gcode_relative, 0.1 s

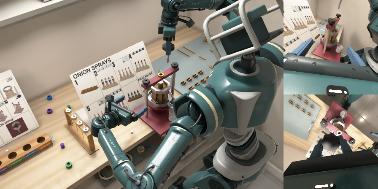R 372 45 352, 3 0 -100, -72 69 -2, 49. L 327 283 203, 25 -95 -21, -97 -25 0, 109. Base. Camera -398 807 1057, 58 -46 -67, -64 -77 -3

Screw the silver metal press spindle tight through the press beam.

T1 G91 G1 X-2.2 Y8.3 Z-3.2 A-0.3 B0.0 C3.8 S43.5
